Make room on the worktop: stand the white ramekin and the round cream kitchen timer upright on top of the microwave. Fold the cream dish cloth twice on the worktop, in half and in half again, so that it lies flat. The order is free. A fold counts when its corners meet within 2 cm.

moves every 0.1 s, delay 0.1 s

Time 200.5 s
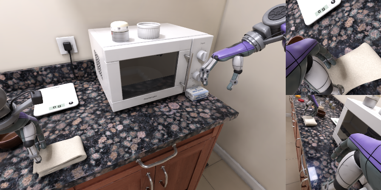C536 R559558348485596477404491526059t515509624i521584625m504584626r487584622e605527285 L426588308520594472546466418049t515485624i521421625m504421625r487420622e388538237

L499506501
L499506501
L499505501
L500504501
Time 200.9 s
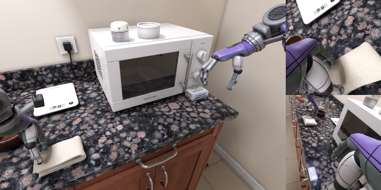C536 R559558348485596477404491527059t515509624i521584625m504584626r487584622e605527285 L426591309520594472545466418049t515485624i521421625m504421625r487420622e388539237

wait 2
Li499499500
Lm500499501
hold
L500499500
L500498500m500498500
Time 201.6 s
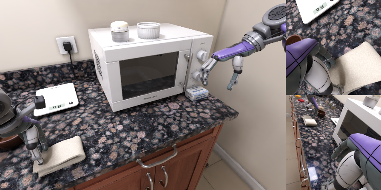C536 R559558348485596477404491527059t515509624i521584625m504584626r487584622e605527285 L426592309520594472546466418049t515485624i520421625m504421625r487420622e388540237

L500496501
L500495501i501499500
L500493501i501500500
L500491501m500501500
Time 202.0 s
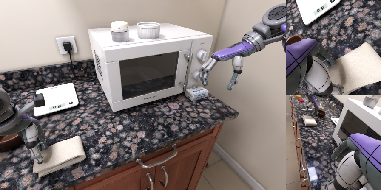C536 R559558348485596477404491527059t515509624i521584625m504584626r487584622e605527285 L426590309520594472546466418050t515485624i521420625m504420625r487420622e388539238

L499492500501499500500
L498494499502498500500
L497494497504498499500
L495493497506497499500
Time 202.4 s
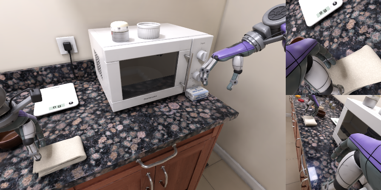C536 R559558348485596477404491527059t515509624i521584625m504584626r487584622e605527285 L426587309520594473547467418050t515485624i521421625m504421625r487420622e388538237

L494493496508496499500
L493493495509496499500
L493494495509496500500
L493497495509495500500
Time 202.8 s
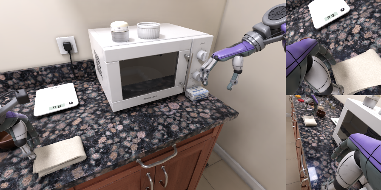C536 R559558348485596477404491527059t515509624i521584625m504584626r487584622e605527285 L423584308523597487551477417050t515485624i521421625m504421625r487420622e384538229

L493500495510495500500
L493501494510496500500
L493500495510497500500
L493500495510496500500
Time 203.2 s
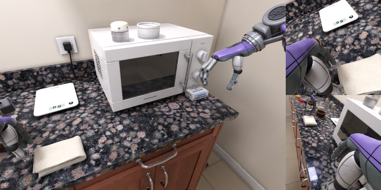C536 R559558348485596477404491527059t515509624i521584625m504584626r487584622e605527285 L420584306523597503556489418050t515485624i521421625m504421625r487420622e381540220

L493501495510496500500
L494501495510497500500
L494502495510497501500
L494503496510497501500
